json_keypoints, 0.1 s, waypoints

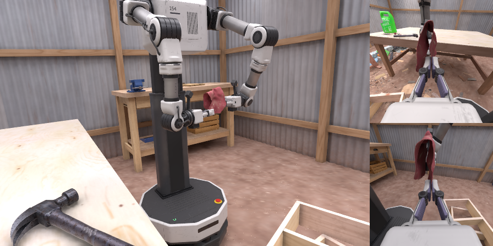R 377 -39 865, -22 98 0, 97 22 9, 2. L 341 36 887, 20 -98 0, -98 -20 0, 2. Camera 1146 -615 1035, -84 49 -22, 51 86 -6
{"right": {"points": [403.7, -156.3, 864.3, 366.7, -41.6, 863.6, 387.6, -36.9, 865.5]}, "left": {"points": [317.0, 154.1, 886.7, 330.0, 34.3, 887.2, 351.2, 38.5, 887.3]}}

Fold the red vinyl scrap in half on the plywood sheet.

{"right": {"points": [403.3, -156.5, 864.7, 367.0, -41.6, 864.0, 386.8, -37.2, 865.9]}, "left": {"points": [313.5, 164.0, 927.7, 334.4, 49.4, 897.2, 353.7, 54.7, 897.2]}}
